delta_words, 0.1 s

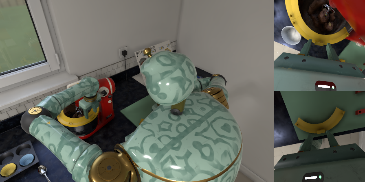R 131 815 805, -15 97 19, 77 0 64, 47. L -248 686 692, -15 98 10, 58 0 82, 50. Base. Camera 899, 0 61 79, 100 0 0

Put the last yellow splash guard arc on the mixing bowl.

R right 0 L down 13 near 1 tipaway 0 B500500500
